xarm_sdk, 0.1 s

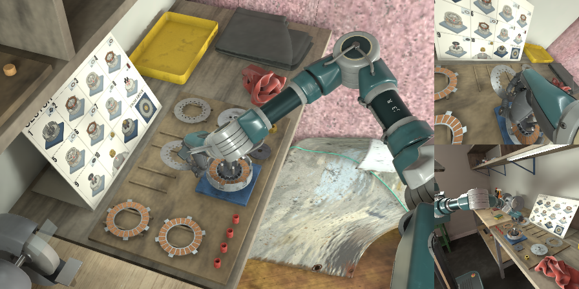R 598 -257 106, 17 8 -98, 73 -68 6, 9, tips 18 29 105, 18 62 108, 6 44 68, -10 41 61, -21 40 55. Base. Camera 246 504 1084, 24 -64 -73, -94 -35 0
arm.set_servo_cartesian([598.0, -256.6, 106.3, 176.2, -10.0, 47.9])
arm.set_gripper_position(77)
arm.move_thumb(17.6, 29.5, 105.4)
arm.move_index(17.7, 62.4, 108.1)
arm.move_middle(6.4, 43.8, 68.4)
arm.move_ring(-9.5, 41.2, 61.0)
arm.move_little(-21.0, 40.0, 55.2)
base.move(0.0, 0.0, 0.0)

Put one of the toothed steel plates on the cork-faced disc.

arm.set_servo_cartesian([551.6, -276.0, 121.0, 173.7, -15.0, 53.4])
arm.set_gripper_position(58)
arm.move_thumb(17.8, 30.5, 105.1)
arm.move_index(18.2, 59.0, 106.5)
arm.move_middle(6.5, 43.8, 68.5)
arm.move_ring(-9.7, 41.1, 60.1)
arm.move_little(-20.7, 40.0, 55.3)
base.move(0.1, 0.1, 0.0)
